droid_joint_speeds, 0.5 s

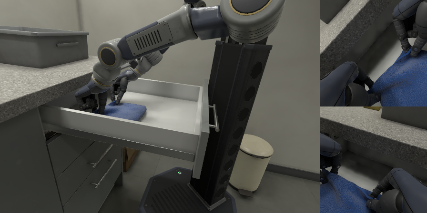R joints -18 -33 4 83 114 17 -57, 305 -204 792, 31 33 -89, 77 -64 3, 0, tips 15 40 125, 16 53 126, 6 44 64, -10 41 57, -21 40 52. L joints -7 24 -58 52 -150 32 167, 393 -116 791, -2 4 -100, -48 87 4, 0, tips 15 -39 125, 16 -56 126, 6 -44 65, -10 -40 58, -21 -39 53. Torso joints 766. Camera 495 420 1067, -49 -77 -41, -85 52 7

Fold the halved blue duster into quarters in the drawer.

[0.00, 0.00, 0.00, 0.01, 0.01, 0.00, 0.00, 1.00, 0.000, 0.000, 0.000, 0.000, 0.000, 0.000, 0.000, 0.000, 0.000, 0.000, 0.005, -0.003, -0.001, 0.002, -0.002, 0.02, -0.01, 0.00, 0.03, -0.02, 0.02, 0.00, 1.00, 0.000, 0.000, 0.000, 0.000, 0.000, 0.000, 0.000, -0.002, -0.002, 0.001, -0.003, -0.003, -0.002, -0.005, -0.005, 0.000]
